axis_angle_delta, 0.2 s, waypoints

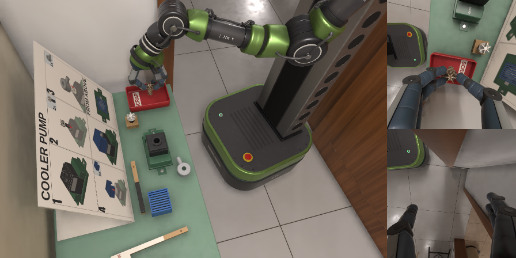R 453 -357 714, 0 0 -100, 100 0 0, 126, tips 0 -75 146, 12 74 147, -12 74 147. L 580 -3 879, 0 0 -100, 99 -11 0, 17, tips 0 17 145, 12 -17 147, -12 -16 146. Camera 780 554 1624, -29 -42 -86, -89 45 8

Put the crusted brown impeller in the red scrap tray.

right position: 0.0 0.0 0.0; rotation: -0.38 -0.92 0.10 0.1
left position: -0.2 -1.2 -2.0; rotation: -0.25 0.02 -0.97 0.7; gripper: 0.2; thumb: 0.0 -0.9 -0.3; index: 0.0 0.9 -0.3; middle: 0.0 0.8 -0.3
